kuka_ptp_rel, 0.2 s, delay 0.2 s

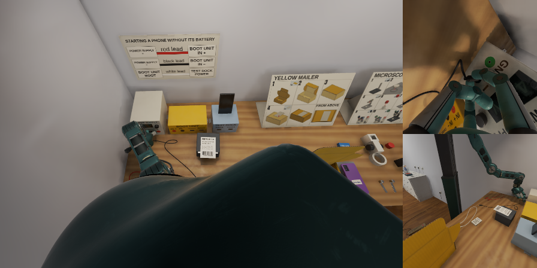R joints 8 26 56 0 -84 32, 584 -117 40, 49 -41 -77, 60 -49 64, 20, tips 0 29 105, 11 6 151, -12 7 152. Torso joints 745. Base. Head -42 62. Camera 76 -41 861, 35 -32 -88, -67 -74 0

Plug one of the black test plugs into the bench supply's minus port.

PTP_REL {A1 -0.35, A2 -0.96, A3 1.74, A4 -0.05, A5 -0.70, A6 0.35}
GRIP(5.8)
